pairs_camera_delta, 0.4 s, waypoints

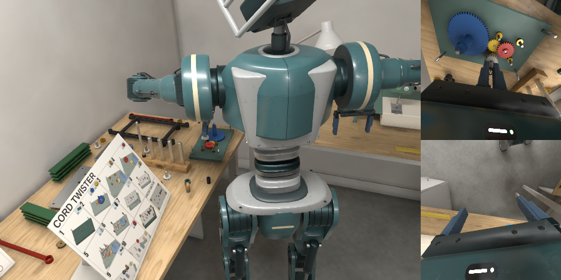R 526 -37 1296, 7 83 55, -100 7 2, 110. L -24 -34 1491, -10 81 58, -23 55 -80, 9. Base. Camera 869, -7 -83 -55

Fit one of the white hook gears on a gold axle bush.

R: position x=+0 y=+0 z=+0 | L: position x=+2 y=+5 z=-3 rotation rx=-0.1 ry=+0.2 rz=-0.1 grip=-1 | base forward=+0 left=+0 turn_left=+0.0
